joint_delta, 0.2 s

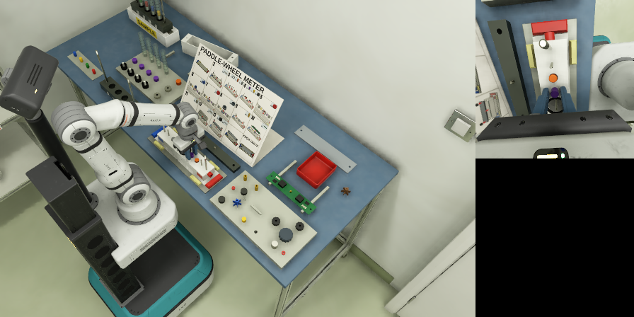R joints 11 -17 141 0 55 -100, 303 -46 43, 0 0 -100, -100 0 0, 23. Torso joints 352. Base. Camera -207 -819 1356, 39 40 -83, 72 -69 0

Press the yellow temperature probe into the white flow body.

R500492492500516500500 B500500500
